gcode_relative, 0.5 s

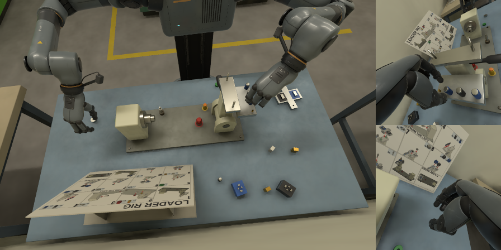R 444 -441 144, 0 0 -100, 94 -34 0, 29, tips 17 24 124, 26 69 125, 6 70 125, -13 40 66. L 465 147 224, 0 -7 -100, -59 81 -6, 13, tips 17 -26 124, 25 -67 125, 6 -44 74, -13 -40 67. Base. Camera 761 -76 752, -40 -1 -92, 10 99 -5

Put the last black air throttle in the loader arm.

T1 G91 G1 X0.0 Y0.0 Z0.0 A0.0 B0.0 C0.0 S29.0
T2 G91 G1 X82.6 Y-6.0 Z10.0 A-0.2 B-0.4 C-1.6 S13.1
